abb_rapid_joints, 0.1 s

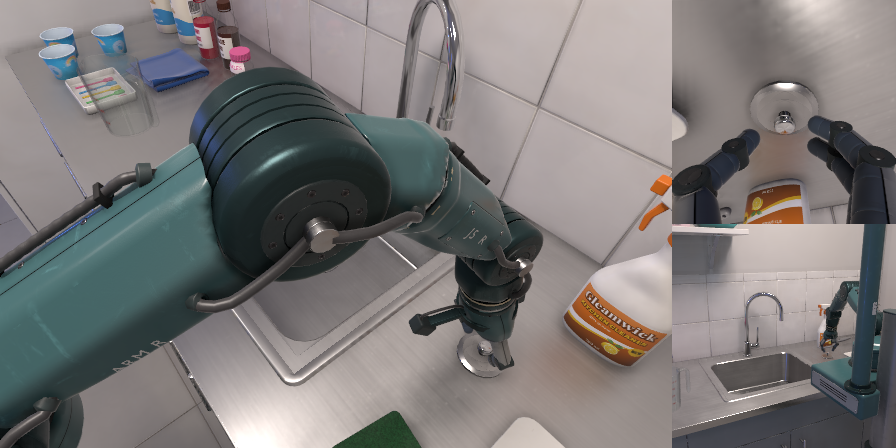R joints 49 -34 57 78 -4 31 -78, 597 -229 959, 24 -10 -97, 40 92 0, 35, tips 0 -25 123, 10 24 123, -10 24 123. Torso joints 795. Camera 271 -313 1460, 44 53 -72, 78 -63 1
MoveAbsJ [48.7,-34.1,56.7,77.6,-4.2,30.6,-77.8], vmax, fine, tool0;
g_MoveTo 35.4;
Set_thumb [0.0,-25.5,122.5];
Set_index [9.7,24.3,123.4];
Set_middle [-9.7,24.3,123.4];
Set_torso [795.4];

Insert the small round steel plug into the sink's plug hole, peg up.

MoveAbsJ [47.8,-32.9,59.9,75.2,-4.1,29.7,-78.1], vmax, fine, tool0;
g_MoveTo 36.0;
Set_thumb [0.0,-25.8,122.6];
Set_index [9.7,24.7,123.4];
Set_middle [-9.7,24.7,123.4];
